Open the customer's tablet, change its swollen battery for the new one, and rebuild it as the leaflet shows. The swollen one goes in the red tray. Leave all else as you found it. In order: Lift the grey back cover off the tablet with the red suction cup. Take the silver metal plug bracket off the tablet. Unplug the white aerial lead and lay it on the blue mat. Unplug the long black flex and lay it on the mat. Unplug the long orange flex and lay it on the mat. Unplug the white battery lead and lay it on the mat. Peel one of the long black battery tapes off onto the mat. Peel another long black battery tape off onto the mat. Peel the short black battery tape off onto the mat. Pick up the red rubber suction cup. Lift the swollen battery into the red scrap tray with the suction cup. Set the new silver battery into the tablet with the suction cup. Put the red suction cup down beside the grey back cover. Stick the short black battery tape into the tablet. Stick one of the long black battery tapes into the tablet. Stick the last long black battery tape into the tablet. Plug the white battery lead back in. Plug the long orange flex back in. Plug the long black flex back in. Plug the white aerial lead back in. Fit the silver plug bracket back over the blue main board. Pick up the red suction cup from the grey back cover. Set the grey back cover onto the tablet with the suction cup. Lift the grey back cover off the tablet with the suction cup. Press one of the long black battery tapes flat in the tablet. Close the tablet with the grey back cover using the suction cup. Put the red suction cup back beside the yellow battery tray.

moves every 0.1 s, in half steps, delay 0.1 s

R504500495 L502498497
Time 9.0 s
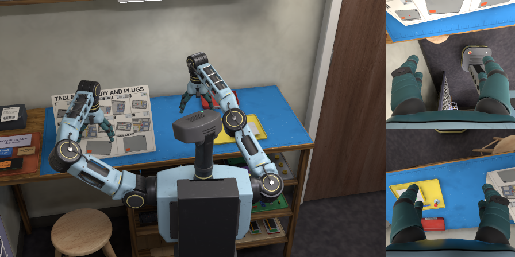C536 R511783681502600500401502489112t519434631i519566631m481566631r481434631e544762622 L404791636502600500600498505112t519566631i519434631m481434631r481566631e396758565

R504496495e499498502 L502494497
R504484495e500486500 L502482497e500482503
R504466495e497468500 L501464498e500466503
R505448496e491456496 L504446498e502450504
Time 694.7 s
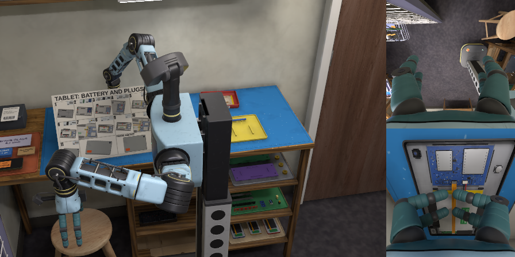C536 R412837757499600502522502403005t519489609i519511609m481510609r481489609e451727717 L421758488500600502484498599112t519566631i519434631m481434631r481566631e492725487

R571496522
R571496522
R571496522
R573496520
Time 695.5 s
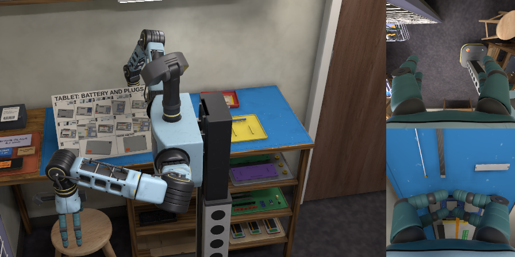C536 R433836764499600502522502403005t519489609i519511609m481510609r481489609e462724718 L421758488500600502484498599112t519566631i519434631m481434631r481566631e492724487

R570504521
R570506521
R570506521
R570506521
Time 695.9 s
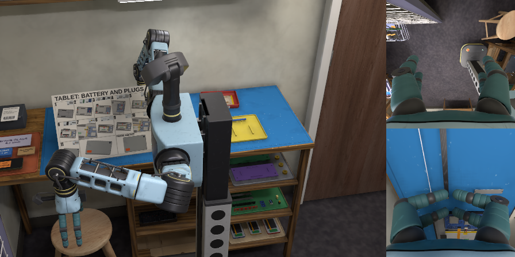C536 R444837767499600502522502403005t519489609i519511609m481510609r481489609e468725719 L421758488500600502484498599112t519566631i519434631m481434631r481566631e492724487

R568506520
R564510519
R556512515
R546516513
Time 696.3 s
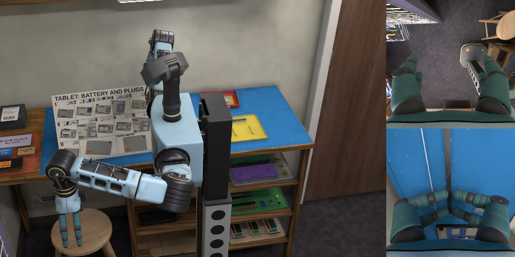C536 R455838771499600502522502403005t519489609i519511609m481510609r481489609e472726720 L421758488499600502484498599112t519566631i519434631m481434631r481566631e492724487

R535518510
R522514507
hold
hold
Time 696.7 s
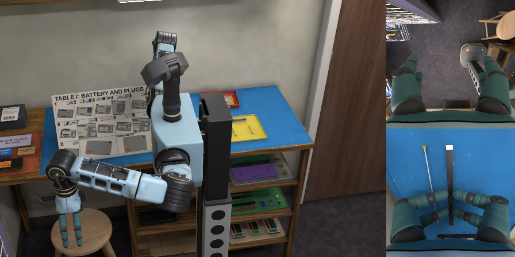C536 R461841772499600502522502403005t519489609i519511609m481510609r481489609e474728721 L421758488499600502484498599112t519566631i519434631m481434631r481566631e492724487

hold
hold
R504500498500498500500
R504502498
R504502498
